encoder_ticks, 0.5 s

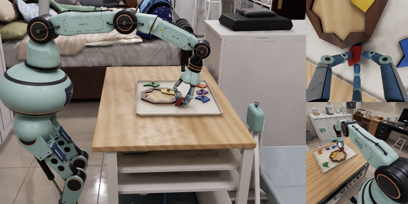R joints 10 70 37 2 82 0, 595 -106 34, -29 6 -96, 94 -18 -29, 32, tips 0 -24 147, 21 12 147, -20 12 147. Torso joints 275. Base. Camera 368 -1632 661, 5 92 -39, 100 -5 1
2160,2840,2473,2069,2983,2051,32,0,-24,147,21,12,147,-20,12,147,275,0,0,2048

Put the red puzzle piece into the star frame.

2160,2827,2511,2069,2958,2051,31,0,-24,147,20,12,147,-20,12,147,275,0,0,2048
